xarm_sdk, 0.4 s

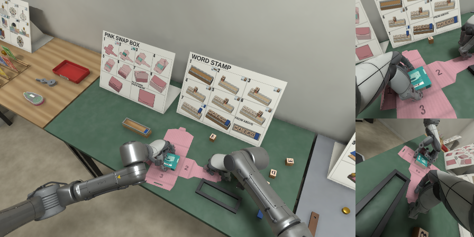R 630 -223 10, 0 -3 -100, 14 99 -3, 16, tips 16 27 124, 18 72 123, 7 47 80, -11 43 71. L 628 -17 18, -2 -31 -95, -100 0 2, 41, tips 12 -11 134, 17 -90 135, 7 -47 78, -11 -44 70. Base. Camera 220 -265 918, 55 26 -79, 36 -93 -6
right.set_servo_cartesian([630.4, -223.1, 10.4, -178.3, 0.0, 172.1])
right.set_gripper_position(134)
right.move_thumb(15.7, 26.9, 123.5)
right.move_index(17.6, 72.2, 123.4)
right.move_middle(6.9, 46.7, 80.3)
right.move_ring(-10.7, 43.3, 71.3)
left.set_servo_cartesian([628.1, -16.8, 17.8, 178.8, -17.8, -89.7])
left.set_gripper_position(333)
left.move_thumb(12.2, -11.4, 133.9)
left.move_index(17.4, -89.5, 135.1)
left.move_middle(6.5, -46.8, 78.1)
left.move_ring(-10.6, -44.0, 69.8)
base.move(0.0, 0.0, 0.0)

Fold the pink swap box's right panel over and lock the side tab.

right.set_servo_cartesian([630.6, -225.1, 17.5, -180.5, 0.1, 172.3])
right.set_gripper_position(59)
right.move_thumb(17.7, 36.0, 120.4)
right.move_index(17.6, 71.8, 123.0)
right.move_middle(6.9, 47.1, 79.8)
right.move_ring(-10.7, 43.3, 71.4)
left.set_servo_cartesian([626.5, -17.0, 5.2, 178.5, -17.8, -89.5])
left.set_gripper_position(379)
left.move_thumb(11.2, -7.9, 133.4)
left.move_index(16.4, -93.9, 135.2)
left.move_middle(6.5, -46.8, 78.2)
left.move_ring(-10.6, -44.0, 69.9)
base.move(0.0, 0.1, 0.0)
